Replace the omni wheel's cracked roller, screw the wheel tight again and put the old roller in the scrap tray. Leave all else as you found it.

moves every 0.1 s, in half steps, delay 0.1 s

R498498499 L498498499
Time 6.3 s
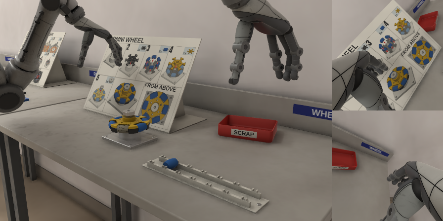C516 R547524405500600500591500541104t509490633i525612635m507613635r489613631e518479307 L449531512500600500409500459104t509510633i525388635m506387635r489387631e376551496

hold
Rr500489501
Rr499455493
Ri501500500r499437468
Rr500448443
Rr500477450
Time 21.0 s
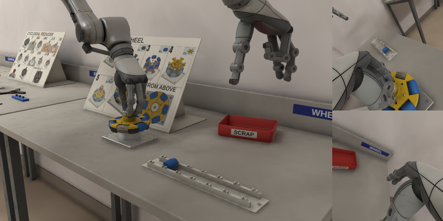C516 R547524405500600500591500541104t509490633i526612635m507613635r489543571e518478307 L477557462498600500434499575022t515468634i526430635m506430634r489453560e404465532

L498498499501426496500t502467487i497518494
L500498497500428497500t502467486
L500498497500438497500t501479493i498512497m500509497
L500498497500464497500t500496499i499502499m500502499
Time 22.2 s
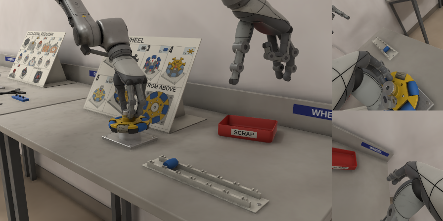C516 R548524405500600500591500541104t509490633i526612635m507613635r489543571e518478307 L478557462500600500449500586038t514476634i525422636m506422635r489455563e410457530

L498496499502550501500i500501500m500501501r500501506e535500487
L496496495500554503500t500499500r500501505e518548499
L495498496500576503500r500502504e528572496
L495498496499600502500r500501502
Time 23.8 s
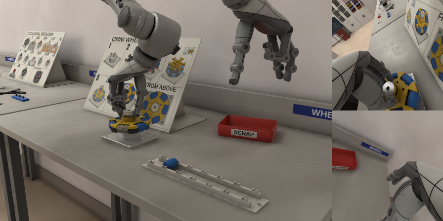C516 R547524405500600500591500541104t509490633i526612635m507613635r489543571e518479307 L478557462500600500586500449027t515472634i526428636m506428636r489457571e449468504

L497498500500482500500t501484496i499508498m500509497r500500499
L497498500501448498500t504465486i498516494m500517492r500500497
L497498500500418500500t505460482i497519492m499520490
L497498500500398500500t505457479i497521491m499521489r500500497e471508531
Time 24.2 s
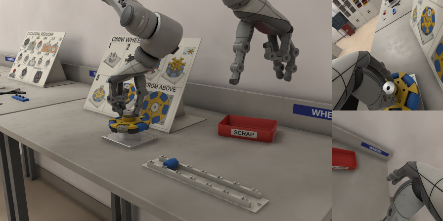C516 R548524405500600500591500541104t509490633i526612635m507613635r489543571e518479307 L478557462500600501597500478022t515469634i526431635m506430635r489457568e447469506

L497498500498386499500t506455476i496523490m499523488r500500497
L496498499498384499500t506454475i496524490r500500497e448500548
L494496501497384500500t505458478i496523491m500522490r500500497
L496498499497384500500t504460481i496521492m501519491r500499497e430494552
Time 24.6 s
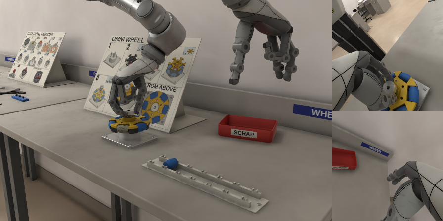C516 R547524405500600500591500541104t509490633i526612635m507613635r489543571e518478307 L478557462500600501583499556021t516468633i527431635m505431634r489456565e437469516

L496498499498384499500t504464484i495518493m501517493r500499497
L496496499498384499500t503468487i495516495m500515494r500499497e417484549
L497498500498384499500t502471489i496515495m499514495r500499498
L499498502498386499500t502473490i498514495m500513495r500499499e427462532
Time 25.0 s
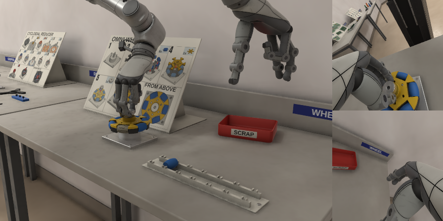C516 R547524405500600500591500541104t509490633i526612635m507613635r489543571e518478307 L478557462499600501514499599022t516468634i526430635m506430635r489455561e420465526

L497498500500408497500t502475491i498514495m500512495r500498499
L498498499500432497500t502473490i497515495m500514495e476454504
L500498500500446497500t502470487i496517494m500516493e494450495
L498498499498452499500t503465484i496519493m500517492e481486505
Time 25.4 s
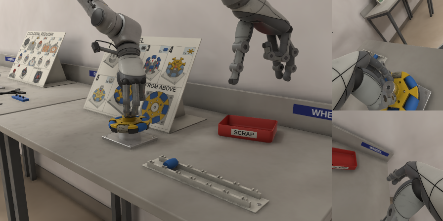C516 R547524405500600500591500541104t509490633i526612635m507613635r489543571e518478307 L478557462499600501460499592022t516468633i526430635m507430635r489453560e414454528

L497498498498450499500t504462482i496521492m499519491
L497498498498440499500t505459480i496522491m499520491
L497498498500430497500t504462483i497520493m499518493
L498498499501426496500t504459480i497522492m500520491
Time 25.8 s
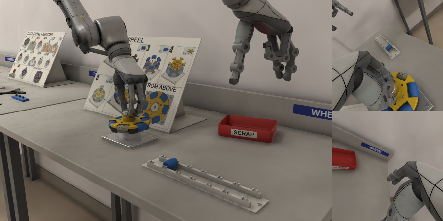C516 R547524405500600500591500541104t509490633i526612635m507613635r489543571e518478307 L477557462498600500426499568022t516468633i525430635m506430635r489453560e401469533

L500498500500426497500t504460481i497521492m500519491
L500498500500434497500t502472489i498515495m500514494
L500498500500458497500t500491498i499504499m499504499
L500498500501488498500t500501500i499500500m499500500
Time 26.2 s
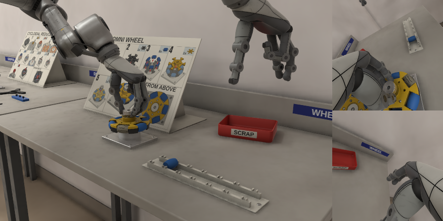C516 R547524405500600500591500541104t509490633i526612635m507613635r489543571e518478307 L477557462500600499404500529023t515469634i527430635m506430635r489453560e395485533

L500498500500526500500i499499500m499499500
L498500499502556501500i500499500m500499500
L498500499502574501500t500499500i500499500m500499500
Re500504503 L497498498499582502500t500502500i500497500m500496500e561386489
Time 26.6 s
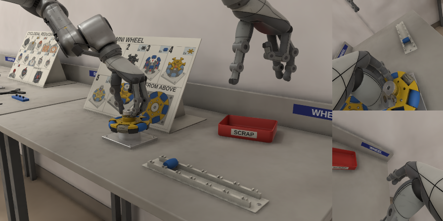C516 R547524405500600500591500541104t509490633i526612635m507613635r489543571e518478307 L477557462500600501419499558027t515471634i526427635m506428635r489453560e398476534

L500496497497578500500t499506500i500494500m500493500r500502504
L502494501498564499500t499505500m501493500r500501505
L502496504500552500500i500498500m501497500r500501506e571420467
L500496500502550501500m501501500r500501506e541486483
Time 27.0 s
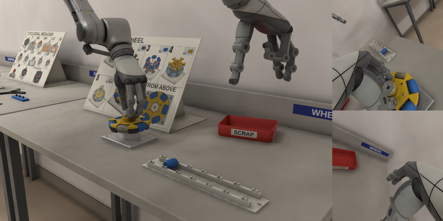C516 R548524405500600500591500541104t509490633i526612635m507613635r489543571e518479307 L478557463501600500454500589038t514476634i526422635m507421635r489455565e412454528

L496496495500550503500r500501505e520538497
L495496496500566503500r500501504e520568500
L497496498499592502500t500499500r500501502
L498496496499612502500
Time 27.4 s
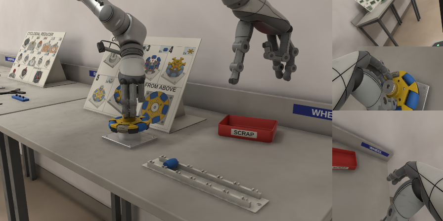C516 R547524405500600500591500541104t509490633i526612635m507613635r489543571e518478307 L477557463500600501501499600037t514476634i526423635m507423635r489456571e416464528

L500498493499616502500e591538457
L500496493499616502500
L499496494500616503500e592514442
L498496496502618501500
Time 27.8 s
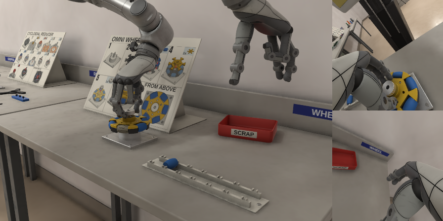C516 R548524405500600500591500541104t509490633i526612635m507613635r489543571e518479307 L478557462501600500575500566036t514476634i526423635m507423635r489457571e433470519

L498496496502618501500e579500440
L497498498502616501500e572486442
L498498499502616501500t500501500
L498496496502606501500t500497500i500504500m500504500e547488455
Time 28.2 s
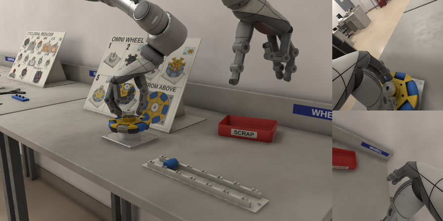C516 R548524405500600500591500541104t509490633i526612635m507613635r489543571e518478307 L478557462501600499599499489037t514476634i526423635m507423635r489457571e445469508

L495498496502588501500t501494500i500505500m500505500
L497496498502560501500t501491500i500505500m500505500
L496498499502530501500t500497500i500505500m500505500
Lt500501500i500503500m500501500
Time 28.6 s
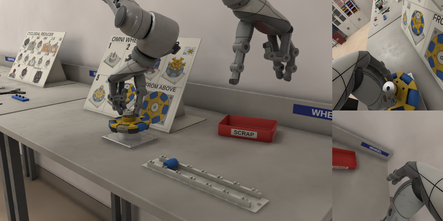C516 R547524405500600500591500541104t509490633i526612635m507613635r489543571e518479307 L478557462500600500585500447027t515471634i526428636m507428636r489457571e449467504

L497500500500502500500t502480494i498510497m499510496r500500499
L497500500t505459483i497518493m499518491r500500497
Lt507449472i496525489m499524487
Lt507451473m499524488r500500497
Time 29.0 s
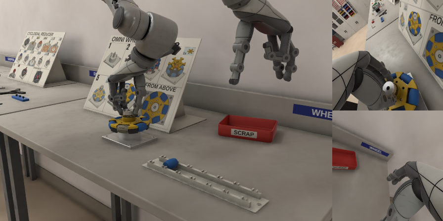C516 R548524405500600500591500541104t509490633i526612635m507613635r489543571e518479307 L478557462500600500584500446023t515469634i526431635m507429634r489456569e449467504

L496498499500482500500t507450472i496525490m498525488r500500497
L496498499500456500500t507450473r500500497
L494498501500426500500t506453475i496524491m501524489r500500497e486506515
L493498500500402500500t505457478i497523491m505520491r500499497
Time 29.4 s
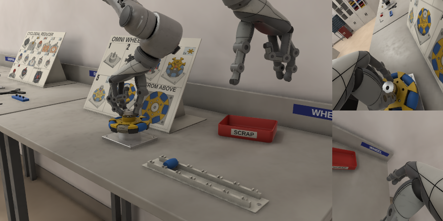C516 R548524405500600500591500541104t509490633i526612635m507613635r489543571e518478307 L478557462500600501596500472021t516468633i525430635m502432634r489456565e448468506

L494498501498388499500t504461482i497521493m504517493r500499497e462506539
L496498499497384500500t503465486i498517494m499516493r500499497
L496498499497384500500t502470489i497514495m499514494r500499498e441504550
L496500499498384499500t501475491i498512496m500512495
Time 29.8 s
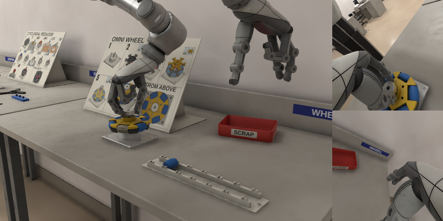C516 R548524405500600500591500541104t509490633i526612635m507613635r489543571e518479307 L478557462500600501586500551022t515469634i526431635m506430635r489455561e438468515

L497498500498384499500t501478493i498510497m500510496r500498499e424492553
L498498499498382499500t501476492m500511496
L498500499498382499500t502470489i497513496m500514495e419474543
L499500502500384497500t503465485i496516494m500517493
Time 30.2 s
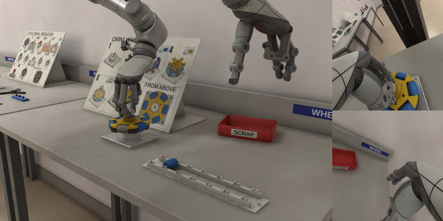C516 R547524405500600500591500541104t509490633i526612635m507613635r489543571e518479307 L477557462499600501520499598023t515469634i527431635m506430635r489453560e421464525

L499498502500400497500t503460482i496519493m500519491
L500498500498424496500t504460481i496521492m500520491e464460510
L502500501498440496500t504458480i496522492m499521490
L500500500498446499500t504459481e477494507
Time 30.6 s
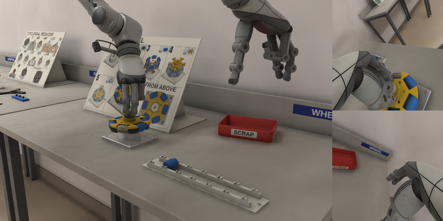C516 R547524405500600500591500541104t509490633i526612635m507613635r489543571e518479307 L477557462499600501462499592022t516468633i526430635m507430635r489453560e413455528

L498498499498446499500t503462483i496520493m499519492e450548522
L500500497498438499500t502464484i497519493m501518492
L498500499500430497500t502465485i498518494m501516493
L500500500501426496500t501467487i497516495m500515494
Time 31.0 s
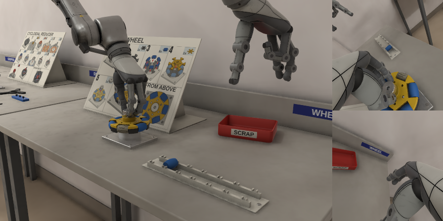C516 R547524405500600500591500541104t509490633i526612635m507613635r489543571e518479307 L477557462498600500426499568022t515468634i527431635m506430635r489453560e401470533

L500500500501426496500t501468488
L500498500500432497500t500478493i497511497m500511496
L502498501501456498500t500493498i500504499m501503499
L502500501501488498500t500500499i501500500m501500500
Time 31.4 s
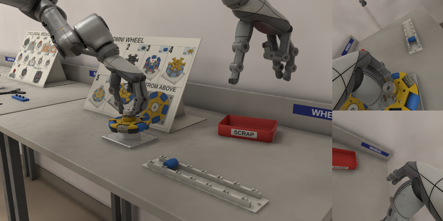C516 R547524405500600500591500541104t509490633i526612635m507613635r489543571e518479307 L477557462500600500404500529023t515469634i526430635m506429635r489453560e395486533

L500500500501526498500t500500499m500499500
L499500502500556500500t500499500i500499500m500499500
L498500499500574500500t500499500i500499500m500499500e534410501
L498498499500582500500t500502500i500497499m500496499
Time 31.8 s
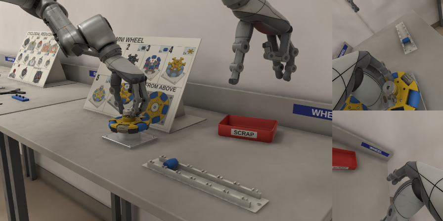C516 R547524405500600500591500541104t509490633i526612635m507613635r489543571e518479307 L477557462500600500419500558027t515471634i527428636m506428635r489453560e397476534

L498496499499578502500t499506500i500494500m500493500r500502504
L502494501500566500500t499506500i499494500m500493500r500501505e587382466
L503494502501556498500t499503500i499497500m500497500r500501506e565434472
L500494497500552500500m500501500r500501506e539498485
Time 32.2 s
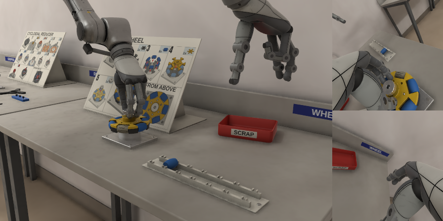C516 R548524405500600500591500541104t509490633i526612635m507613635r489543571e518479307 L478557463501600501455500590039t514477634i526422635m506420635r489454565e411456529

L496494495499556502500e520542497
L495496496500578503500r500502504e529566495
L497498498500600503500r500501502
L499496494499614502500
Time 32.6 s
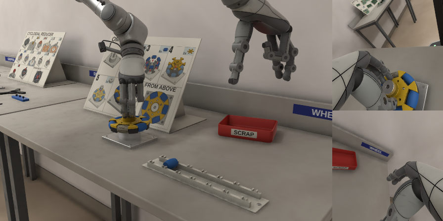C516 R547524405500600500591500541104t509490633i526612635m507613635r489543571e518479307 L477557463501600501508499600038t514476634i526423635m506422635r489457571e417466528

L502496494499616502500e591536454
L499498494500616503500
L499496494502618501500e594510441
L498496496502618501500
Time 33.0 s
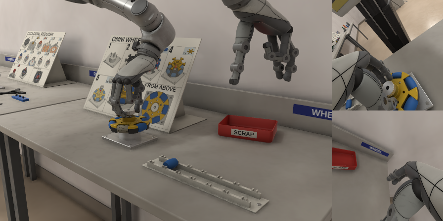C516 R548524405500600500591500541104t509490633i526612635m507613635r489543571e518479307 L477557462501600500579500561038t514476634i526423635m506422635r489457571e434471518

L500496497502616501500e576492440
L498498499502616501500e567486443
L498498499502616501500i500501500m500501500
L497500498502600501500t501496500i500504500m500504500e539494462
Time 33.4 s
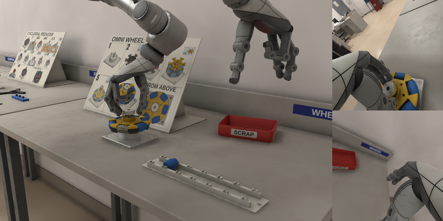C516 R547524405500600500591500541104t509490633i526612635m507613635r489543571e518479307 L478557462500600499599499483038t514476634i526423635m506423635r489457571e446469508

L497498498503580500500t501493500i500507500m500508500
L498498499503550500500t501491500i500504500m500504500
Lt500497500i499504500m500504500
L497498500500482500500t500496499m500503499
